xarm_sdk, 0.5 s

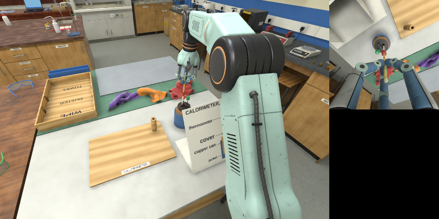R 580 -160 295, 4 2 -100, 87 50 4, 1, tips 0 -7 146, 8 5 146, -8 4 146. Base. Camera 45 177 679, 68 -29 -67, -40 -92 0
arm.set_servo_cartesian([580.3, -160.2, 295.5, 177.7, 0.0, 119.8])
arm.set_gripper_position(9)
arm.move_thumb(0.0, -7.1, 146.0)
arm.move_index(8.3, 4.7, 146.2)
arm.move_middle(-8.5, 4.4, 146.1)
base.move(0.0, 0.0, 0.0)

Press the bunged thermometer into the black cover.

arm.set_servo_cartesian([580.4, -160.2, 286.0, 177.7, 0.1, 119.8])
arm.set_gripper_position(0)
arm.move_thumb(0.0, -0.6, 142.6)
arm.move_index(-0.6, 0.6, 141.2)
arm.move_middle(0.2, -0.3, 141.1)
